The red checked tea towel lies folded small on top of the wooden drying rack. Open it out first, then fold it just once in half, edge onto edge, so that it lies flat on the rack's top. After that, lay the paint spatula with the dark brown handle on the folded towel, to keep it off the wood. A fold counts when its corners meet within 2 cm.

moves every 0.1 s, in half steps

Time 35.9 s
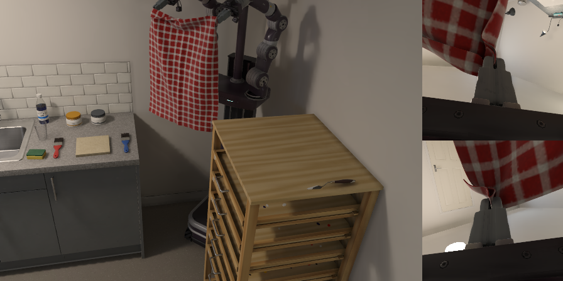C532 R438626749445541427580500440002e513640828 L516626708439538430576501435003e599641779

hold
hold
hold
hold
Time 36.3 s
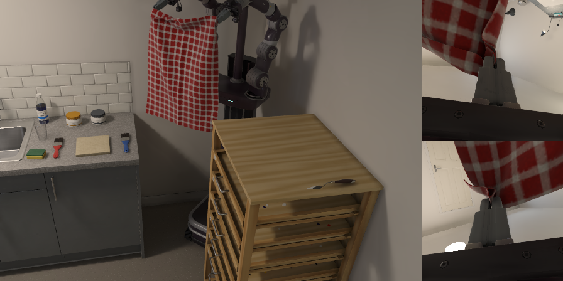C532 R438626749445541427580500440002e513640828 L516626708439538430576501435003e599641779

hold
hold
hold
hold
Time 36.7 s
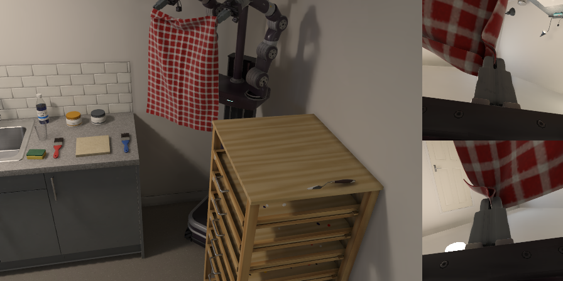C532 R438626749445541427580500440002e513640828 L516626708439538430576501435003e599641779

hold
hold
hold
hold
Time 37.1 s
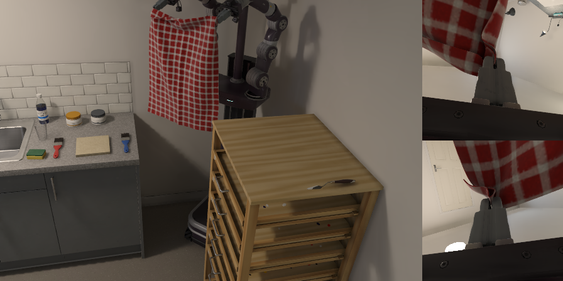C532 R438626749445541427580500440002e513640828 L516626708439538430576501435003e599641779

hold
hold
hold
hold
